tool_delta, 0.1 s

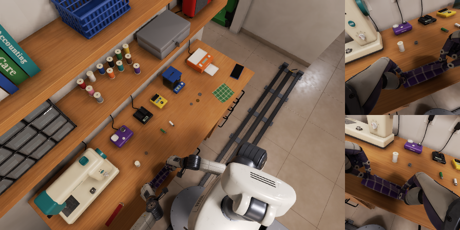R 11 1275 240, -21 93 -32, -78 4 63, 0, tips 15 45 124, 16 57 125, 6 44 68, -10 41 60, -21 40 54. L -83 1276 139, 26 93 27, 78 -4 -62, 0, tips 16 -47 123, 16 -62 125, 7 -44 67, -10 -42 60, -21 -40 55. Base. Camera 2098, 2 90 44, 100 -2 0

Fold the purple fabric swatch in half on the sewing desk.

R495511505520500508500t500505498i501495498m500501498r499501498l500501499 L500487505481500492501t500496499i501504499m500500498r500500498l500499498 B500500500
